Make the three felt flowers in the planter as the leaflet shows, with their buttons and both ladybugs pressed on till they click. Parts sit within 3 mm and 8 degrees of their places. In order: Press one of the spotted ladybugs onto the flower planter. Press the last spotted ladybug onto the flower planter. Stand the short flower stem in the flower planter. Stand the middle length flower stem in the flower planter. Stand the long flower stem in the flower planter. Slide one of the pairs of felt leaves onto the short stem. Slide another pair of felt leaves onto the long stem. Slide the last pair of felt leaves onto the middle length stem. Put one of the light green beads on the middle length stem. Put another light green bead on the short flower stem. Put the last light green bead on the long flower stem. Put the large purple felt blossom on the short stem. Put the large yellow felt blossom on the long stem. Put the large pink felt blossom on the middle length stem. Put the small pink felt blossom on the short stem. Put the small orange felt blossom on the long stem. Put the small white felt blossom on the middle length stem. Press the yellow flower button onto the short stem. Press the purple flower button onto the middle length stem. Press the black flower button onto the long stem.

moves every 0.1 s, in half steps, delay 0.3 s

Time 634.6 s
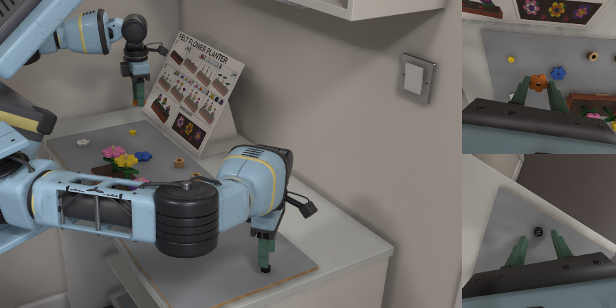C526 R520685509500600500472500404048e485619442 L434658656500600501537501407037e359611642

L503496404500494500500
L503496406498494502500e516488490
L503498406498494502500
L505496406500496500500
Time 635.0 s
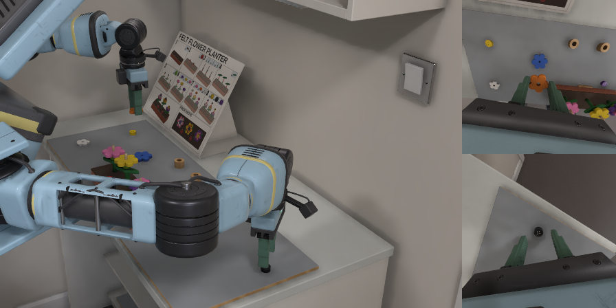C526 R520685509500600500472500404048e485619442 L435656635500600501542501409037e358609642

L503496406500496500500
L503492406498494500500
L503492404498494500500e534484474
L503494407500494500500
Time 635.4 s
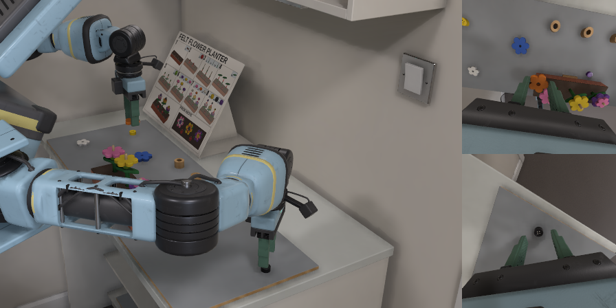C526 R520685509500600500472500404048e485618442 L436656615500600501545501411037e363607639

L502496413500494500500
L504494428
L502502444498498500500
L501510462
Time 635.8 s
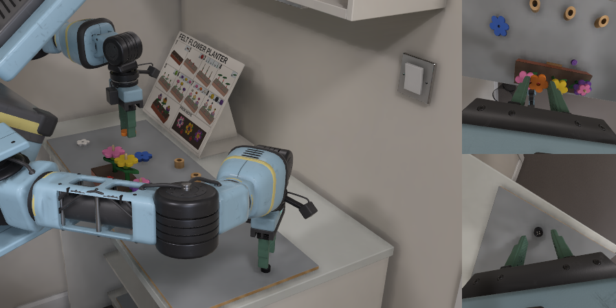C526 R520685509500600499472499404048e485619442 L436654594500600501550501413037e370604634

L501520478
L501520490
L500518498
L500512500
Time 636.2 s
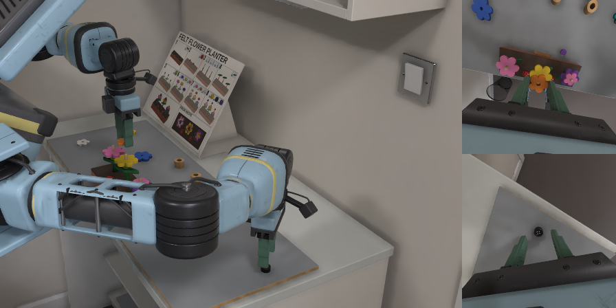C526 R520685509500600500472500404048e485619442 L437654581500600500551500414037e376603629

L500510500500498500500
hold
hold
hold
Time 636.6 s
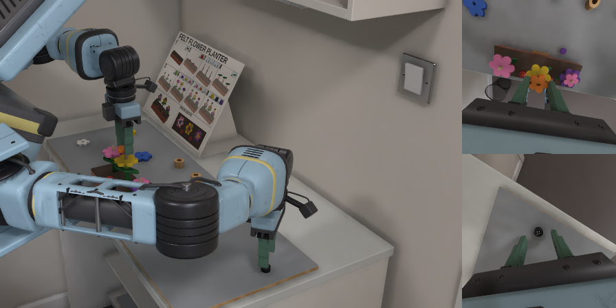C526 R520685509500600500472500404048e485619442 L437658580500600500551500414037e377605629

L500502500
L500506502
L498508502e498496502
hold
L500504500
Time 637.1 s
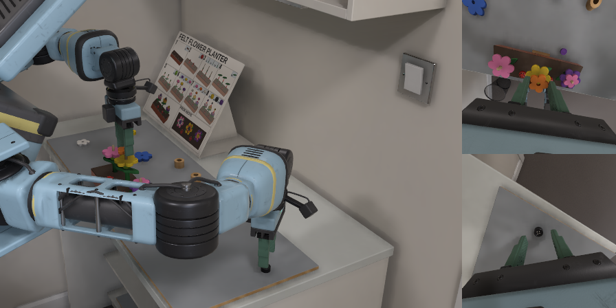C526 R520685509500600500472500404048e485619442 L437659580500600500552500415037e377605629

L500508500
L500504500
L500504500
L500504500
